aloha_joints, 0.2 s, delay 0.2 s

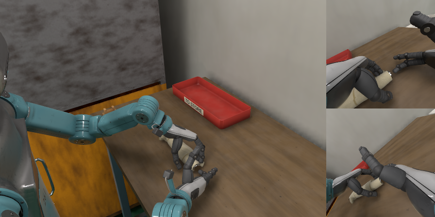R joints 31 34 -42 114 34 -34 105, 515 -25 925, 13 97 -19, 93 -18 -31, 63, tips 113 49 56, 27 143 97, 4 111 125. L joints 53 13 -43 97 29 -82 52, 563 17 900, -6 -34 -94, -100 7 4, 57, tips 15 -10 124, 21 -83 125, 4 -82 125. Torso joints 268. Base. Camera 224 -611 1547, 33 78 -52, 89 -44 -9
[0.927, 0.230, -0.743, 1.692, 0.506, -1.430, 0.903, 0.60, 0.015, -0.010, 0.124, 0.021, -0.083, 0.125, 0.004, -0.082, 0.125, 0.547, 0.598, -0.738, 1.984, 0.602, -0.591, 1.839, 0.66, 0.113, 0.049, 0.056, 0.027, 0.143, 0.097, 0.004, 0.111, 0.125, 0.268, 0.000, 0.000, 0.000]

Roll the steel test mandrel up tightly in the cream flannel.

[0.925, 0.226, -0.744, 1.666, 0.519, -1.428, 0.896, 0.65, 0.015, -0.010, 0.124, 0.021, -0.084, 0.125, 0.003, -0.093, 0.127, 0.556, 0.595, -0.741, 1.973, 0.610, -0.590, 1.835, 0.67, 0.114, 0.048, 0.054, 0.027, 0.143, 0.098, 0.004, 0.111, 0.125, 0.267, 0.000, 0.000, 0.000]
